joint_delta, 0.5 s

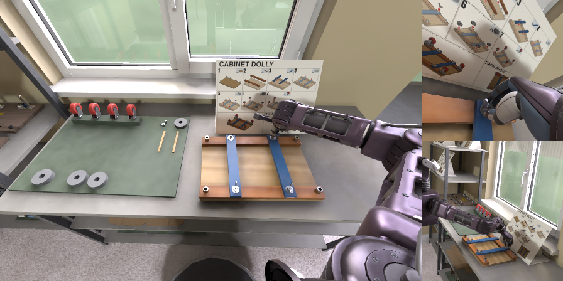R joints 70 69 -84 103 42 -75 89, 503 -378 73, 0 0 -100, 71 -71 0, 7, tips 13 29 104, 21 48 105, 6 50 105, -9 36 47, -18 35 42. Torso joints 581. Base. Head -15 49. Camera 126 -23 559, 63 -17 -75, -26 -97 0

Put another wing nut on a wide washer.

R491496498495494507507493t502517494i498494498m499491496r500499500l500500500 B500500500 E501500
